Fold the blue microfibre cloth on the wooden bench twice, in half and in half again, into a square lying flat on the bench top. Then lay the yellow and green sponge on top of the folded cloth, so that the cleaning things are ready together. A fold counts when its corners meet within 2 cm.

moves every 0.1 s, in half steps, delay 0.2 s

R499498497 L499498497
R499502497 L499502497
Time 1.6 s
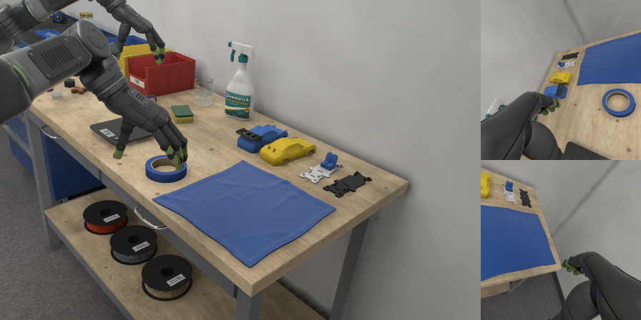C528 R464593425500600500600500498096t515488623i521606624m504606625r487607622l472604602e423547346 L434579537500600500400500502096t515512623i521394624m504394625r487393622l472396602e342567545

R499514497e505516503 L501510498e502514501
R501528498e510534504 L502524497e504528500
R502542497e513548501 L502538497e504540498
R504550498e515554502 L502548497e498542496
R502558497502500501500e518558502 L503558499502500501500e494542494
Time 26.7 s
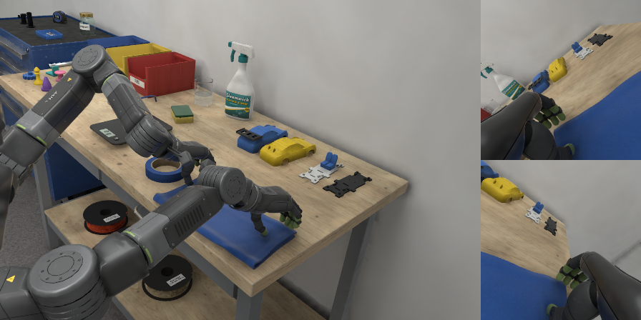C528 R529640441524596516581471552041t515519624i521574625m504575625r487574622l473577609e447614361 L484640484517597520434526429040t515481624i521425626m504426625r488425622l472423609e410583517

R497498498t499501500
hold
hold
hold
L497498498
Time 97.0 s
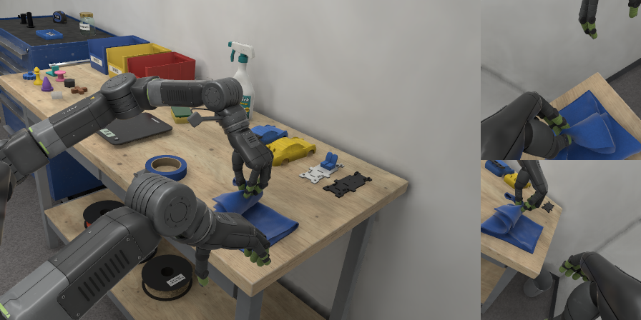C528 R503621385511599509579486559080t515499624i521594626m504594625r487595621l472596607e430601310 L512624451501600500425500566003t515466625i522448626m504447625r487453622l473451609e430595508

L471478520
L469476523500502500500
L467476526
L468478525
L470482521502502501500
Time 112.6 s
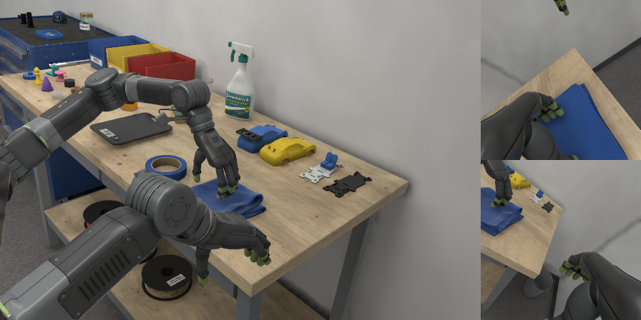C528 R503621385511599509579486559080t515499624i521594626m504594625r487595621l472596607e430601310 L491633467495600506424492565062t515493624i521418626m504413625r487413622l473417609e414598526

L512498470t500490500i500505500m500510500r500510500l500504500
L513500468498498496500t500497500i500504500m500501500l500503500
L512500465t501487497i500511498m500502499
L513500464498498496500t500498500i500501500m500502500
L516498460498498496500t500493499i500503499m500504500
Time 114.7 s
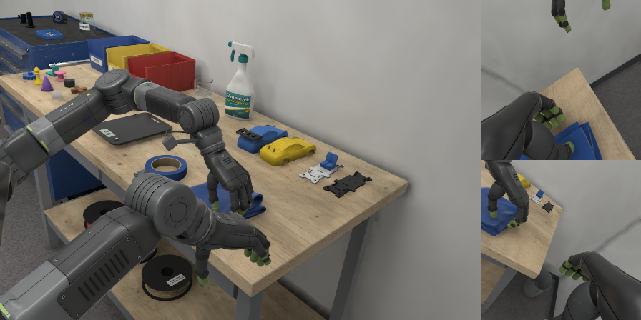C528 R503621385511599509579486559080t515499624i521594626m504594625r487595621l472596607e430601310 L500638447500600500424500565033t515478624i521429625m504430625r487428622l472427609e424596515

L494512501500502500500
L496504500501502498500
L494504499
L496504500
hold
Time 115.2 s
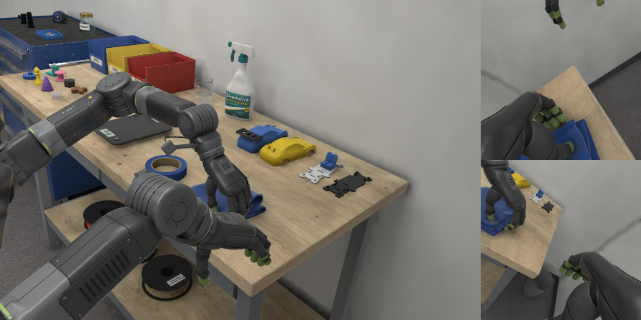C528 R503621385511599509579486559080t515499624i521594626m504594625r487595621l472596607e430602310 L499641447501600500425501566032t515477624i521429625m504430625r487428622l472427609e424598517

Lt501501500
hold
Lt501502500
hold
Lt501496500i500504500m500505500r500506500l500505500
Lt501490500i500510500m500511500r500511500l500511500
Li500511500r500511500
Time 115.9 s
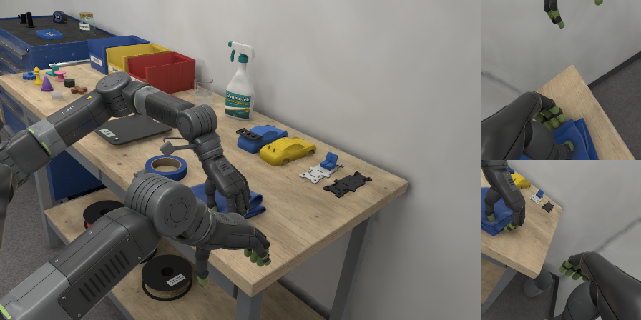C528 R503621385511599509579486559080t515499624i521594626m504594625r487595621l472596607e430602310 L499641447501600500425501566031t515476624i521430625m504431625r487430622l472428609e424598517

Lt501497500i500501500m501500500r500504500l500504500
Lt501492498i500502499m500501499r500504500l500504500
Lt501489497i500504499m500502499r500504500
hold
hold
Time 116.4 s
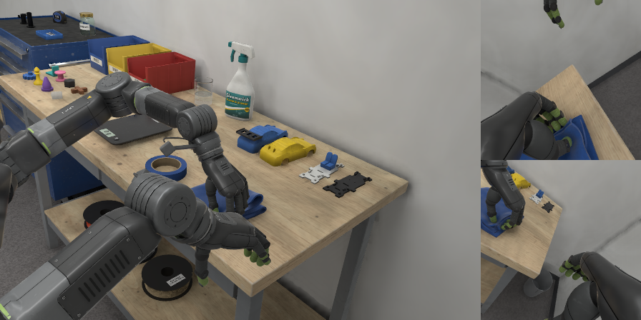C528 R503621385511599509579486559080t515499624i521594626m504594625r487595621l472596607e430602310 L499641447501600500425501566012t515466623i521439625m504439625r487441622l472439609e424598517

Lm500502500l500501500
Lt501495499i500502499r500501500l500502500
hold
L498498499t501492498i500504499m500502500r500501500
L498494499t501489496i500506498m500503499r500501500
L498488499t501488496m500504499l501501500
L498480499i500507498r500502500
L496474500
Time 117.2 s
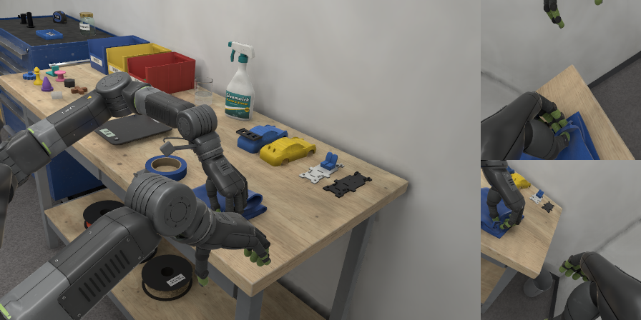C528 R503621385511599509579486559080t515499624i521594626m504594625r487595621l472596607e430602310 L499641447501600500425501566005t516461623i521442624m504442625r487444622l472442609e424598517

L496472500i499507498l500501500
L496474500t501488496m501504499
L496480500r500501500l500501500
L493484500i500507498
L493488500m500504498l500501500
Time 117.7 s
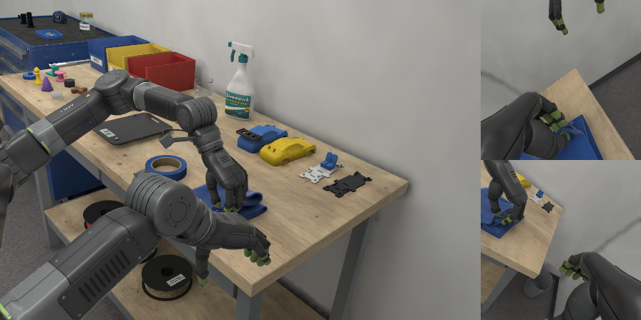C528 R503621385511599509579486559080t515499624i521594626m504594625r487595621l472596607e430602310 L499635447501600500425501566004t516461623i521442625m504442625r487446622l473443609e423596516

L494490499t501487495i500508497r500501500
L495496497m500505498l500501500
L494504494500502500500
L494512491i499508498
L494516491500504500500
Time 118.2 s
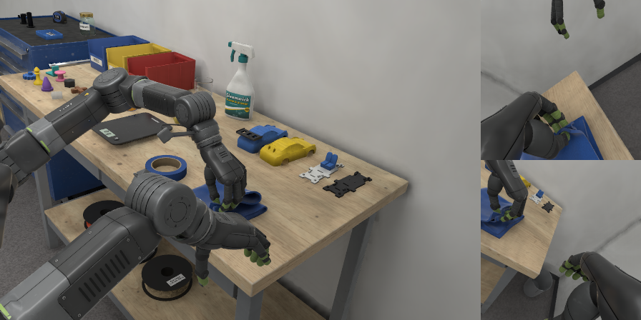C528 R503621385511599509579486559080t515499624i521594626m504594625r487595621l472596607e430602310 L498633447501600500425501566003t516461623i521442625m504443625r487447622l472445609e423596516

L495516492500504500500
L497516493500504500500r500501500
L499514494500504500500i500508497l500501500
L500512496500504500500
L499508497
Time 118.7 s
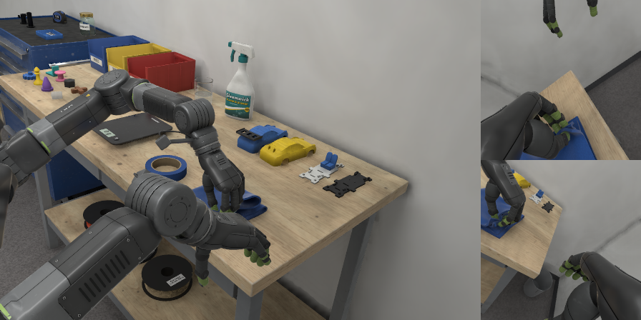C528 R503621385511599509579486559080t515499624i521594626m504594625r487595621l472596607e430602310 L497638445501600500427501569003t516461623i521442625m504443625r487447622l473445609e424597516

L498504499500502500500
hold
hold
hold
Lt501490496i499505498m500502499r500497500l499497500
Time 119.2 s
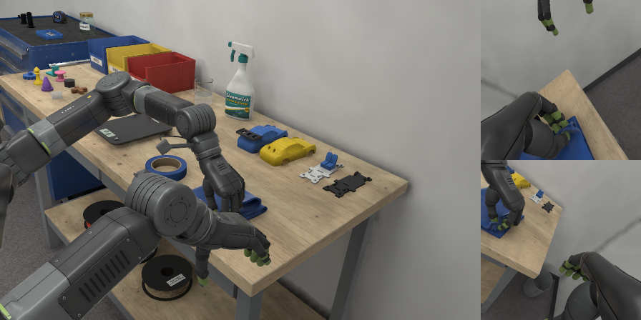C528 R503621385511599509579486559080t515499624i521594626m504594625r487595621l472596607e430602310 L497640445501600500429501570003t516461623i521442625m504443625r487448622l472446609e424598516

L497496498t500505500i500494500m500491501r500491500l499489502
L497492498t499521502i500481501m500479501r500479501l499476501
L499488497t499527501i500477500m500483500r500477500l501474499
L501482498t499523501m500484500
L499476497t500511500r500489499
L498470499i500498500m500495500
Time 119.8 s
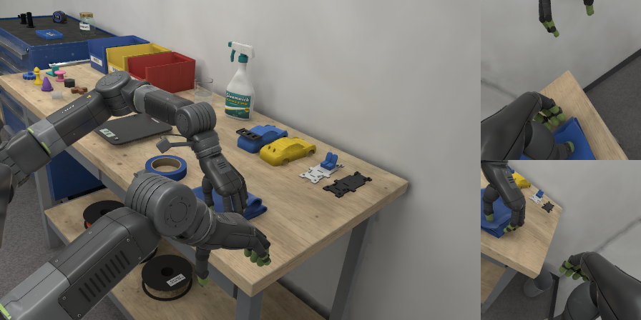C528 R503621385511599509579486559080t515499624i521594626m504594625r487595621l472596607e430602310 L498638444501600500429501570048t515485624i521420625m504423625r487424622l472418610e424597516

L498470499l500499500
L498472503
L497472505
L497470508498498499500
L497472508
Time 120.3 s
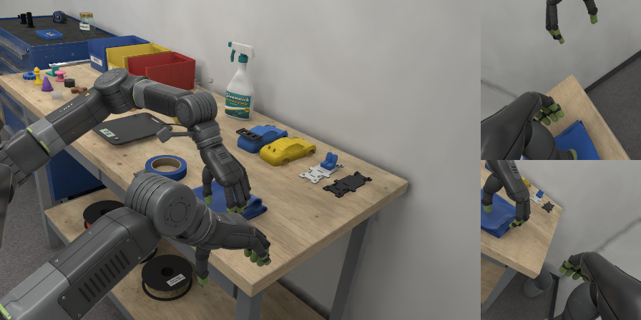C528 R503621385511599509579486559080t515499624i521594626m504594625r487595621l472596607e430602310 L498631445501600500429501570055t515488625i521418625m504418626r487418622l472416609e424595515

L497476508
L498482503500498500500
L499490502
hold
hold
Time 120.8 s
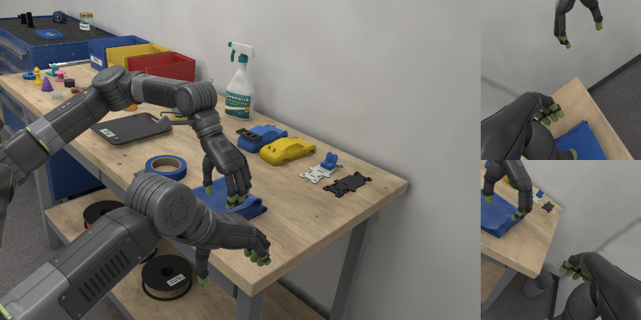C528 R503621385511599509579486559080t515499624i521594626m504594625r487595621l472596607e430602310 L498627446501600499428501569055t515488625i521418625m504418626r487418622l472416609e423593515

hold
R498498503 L495496504t500505500i500495500m500494500r500494500l500495500
R497500508 L494494510501498498500t500511500i500489500m500489500r500489500l500490498
R492500516499500502500 L490490520501496498500t500516500i500485500m500484500r500485500l500487496
R487500525498500503500 L486486529500494500500t500513500i500488500m500488500r500488500l500490496
R485498535495500504500 L482482540500494500500e482508522
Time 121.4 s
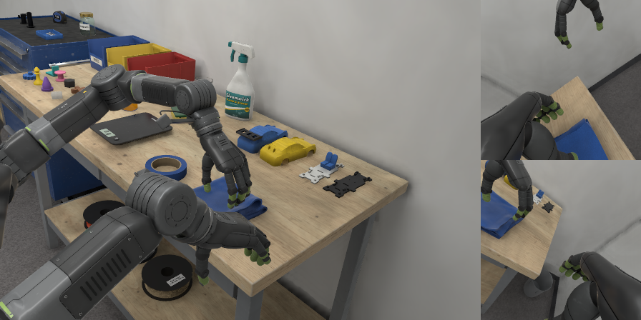C528 R503621387510599508579487560080t515499624i521594626m504594625r487595621l472596607e431602311 L497626448502600500427502568076t515498625i521408626m504408626r487407622l472406607e421593516

R482502543495498504500 L478480550500492500500
R479504548497498505500 L473476558502490501500
R477502552497498505500 L470472564502488501500
R475502551494498506500 L467472564502486501500
R475502551494498506500 L468476565501486503500
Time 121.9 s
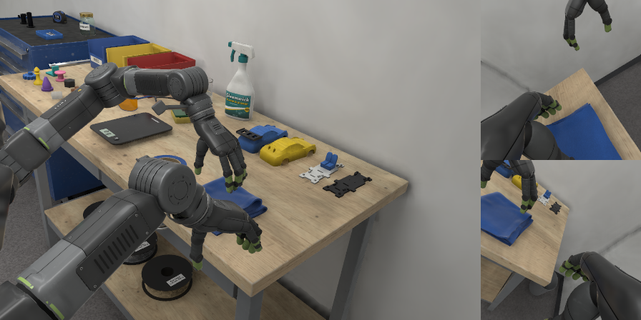C528 R499622398506600505579492561080t515499624i521594626m504594625r487595621l472596607e434599318 L492621461501600500422501562090t515506625i521401625m504401626r487401622l472400605e414594524

R476504549496498507500 L470480571501486503500
R480504547497498505500e509486539 L470484573502486501500
R482506543497498505500 L472484575500486500500e465520530
R482506543497498505500 L473484573500486500500
R482510540497500505500 L476490572502486501500
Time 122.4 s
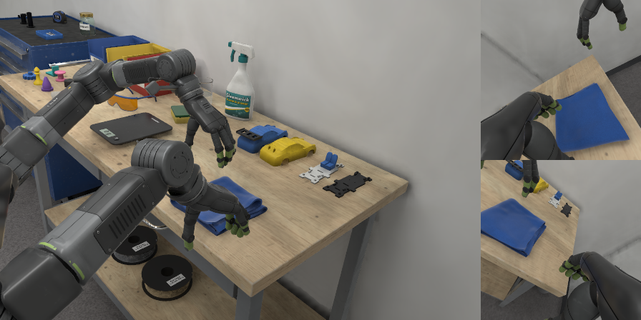C528 R494623410501600501578498562080t515499624i521594626m504594625r487595621l472596607e437596328 L485616480501600500415500552090t515506625i521401625m504401626r487401622l472400605e403596532

R482504540495500504500 L479488567502486501500
R479502541495498504500 L476488568502484501500
R479504541 L477490571500484500500
R479506541498498503500 L476492572500484500500
R480508539497498505500 L477496571502484501500
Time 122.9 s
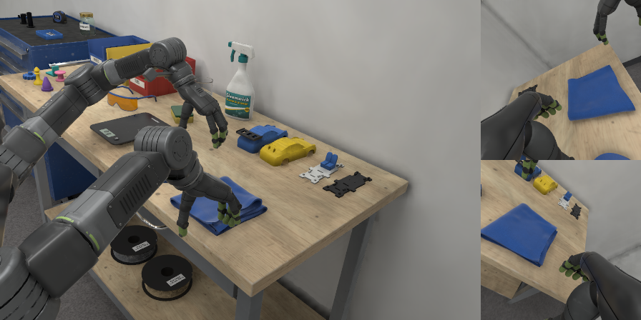C528 R490626421497600497577504563080t515499624i521594626m504594625r487595621l472596607e439595338 L480615498500600500408500540090t515506625i521401625m504401626r487401622l472400605e395601537

R482508536497498505500 L479496572502484501500
R484508533498498503500 L478494576501484498500
R484510530496498502500 L475494577501484498500
R482508529496500502500 L475492577502484501500
R480508528498500503500 L477494575502482501500
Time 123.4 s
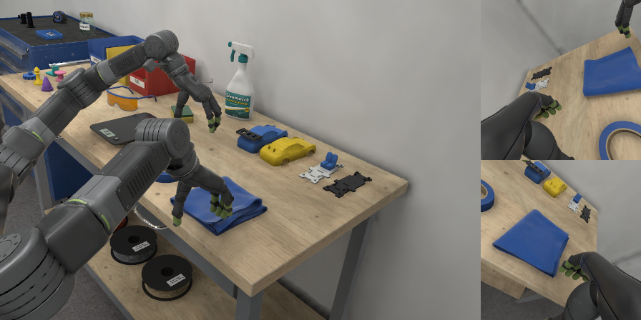C528 R486628431493600494576509564080t515499624i521594626m504594625r487595621l472596607e440594346 L475614518500600500404500527090t515506625i521401625m504401626r487401622l472400605e388607541

R480510528498498503500 L478494573500482500500e487520509
R482512524498498503500 L479496567500484500500
R486512522498500503500 L483496560500486500500
R489512517 L486496548502488501500
R493508512499500502500 L489496536503490499500
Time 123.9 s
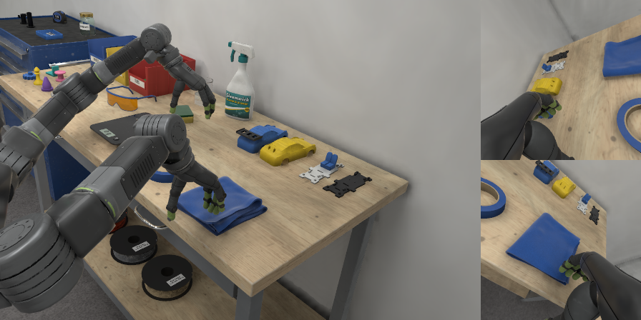C528 R482631438490599492575513564080t515499624i521594626m504594625r487595621l472596607e441595353 L471614536500600500401500513090t515506625i521401625m504401626r487401622l472400605e384611543

R494502506 L491496522
R496500502 L493496515500496500500
L494496506
hold
R497498498
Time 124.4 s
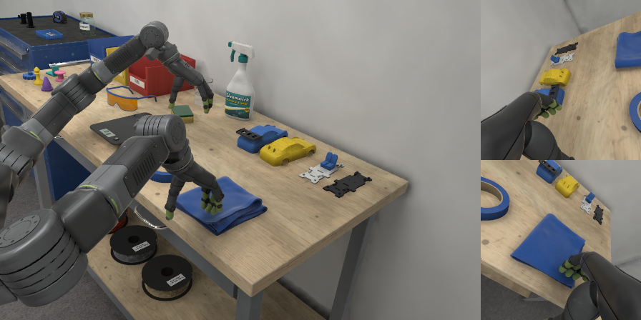C528 R481633440489599491575514564080t515499624i521594626m504594625r487595621l472596607e441595355 L469613543500600500400500507090t515506625i521401625m504401626r487401622l472400605e384611544

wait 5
L499496497
hold
hold
hold
R499500497
R500502496
R501506494
R503508495
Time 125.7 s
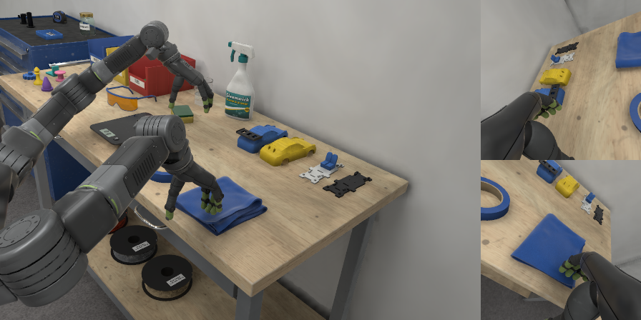C528 R481633440489599491575514564080t515499624i521594626m504594625r487595621l472596607e441595354 L469613543500600500400500508090t515506625i521401625m504401626r487401622l472400605e384611544

R504510493
R505510492
R504510490
R504508490
R505506489
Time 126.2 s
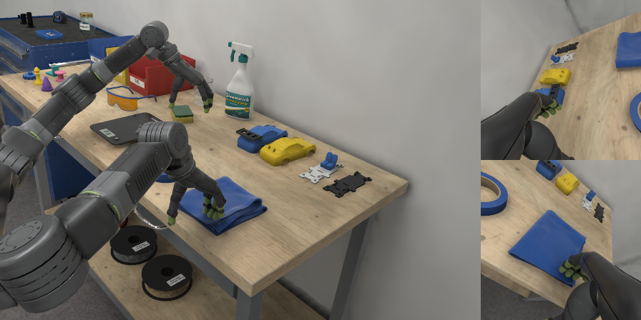C528 R483636438489599491575514564080t515499624i521594626m504594625r487595621l472596607e442597353 L469613543500600500400500508090t515506625i521401625m504401626r487401622l472400605e384611544

R505504489
R505504489
R505504492
R504504493
R503502495
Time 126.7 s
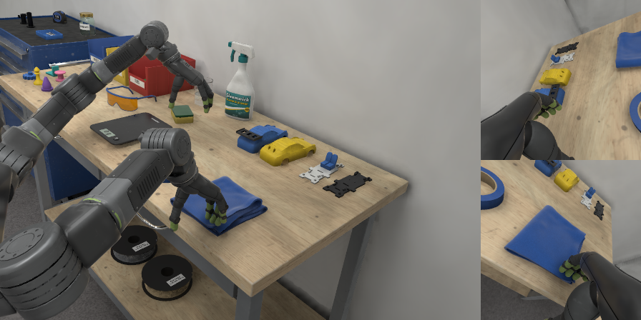C528 R484638436489599491575514564080t515499624i521594626m504594625r487595621l472596607e442598351 L469613543500600500400500508090t515506625i521401625m504401626r487401622l472400605e384611544

R500500496
hold
Rm499501500
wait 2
L495498504
Ri499501499 L493500512500496500500
L489504529500492500500
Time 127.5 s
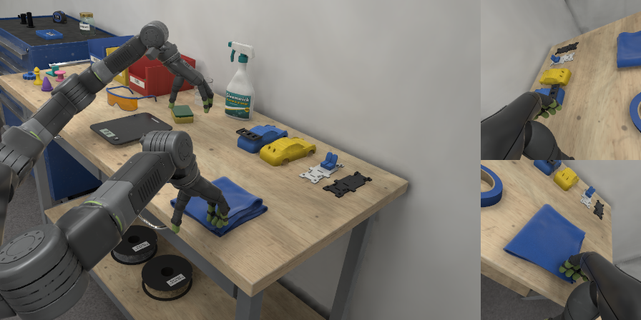C528 R485639436489599492575514564080t515499624i521594626m504594625r487595621l472596607e442598351 L469613543500600500400500508090t515506625i521401625m504401626r487401622l472400605e384611544

L488506542500490500500
Ri500501500 L487510555501488498500
Ri500500501m500500501 L485512561501488498500
Rm501500501 L482514562500486500500
L481514561502486501500
